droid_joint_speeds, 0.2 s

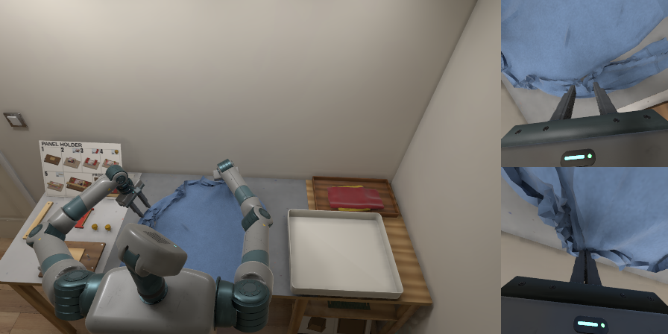R joints 65 5 -56 46 -143 64 21, 903 -74 61, 51 7 -86, -23 97 -6, 3. L joints 55 47 -49 101 -105 95 -66, 622 281 126, 7 -21 -98, -93 33 -14, 44. Torso joints 741. Base. Camera -292 -248 1349, 71 3 -70, 5 -100 2

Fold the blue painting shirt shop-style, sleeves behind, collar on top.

[-0.01, -0.08, 0.01, -0.33, 0.05, -0.41, -0.26, 0.96, 0.00, 0.00, 0.00, 0.00, 0.00, 0.00, 0.00, 0.66, 0.000, 0.000, 0.000, 0.00]
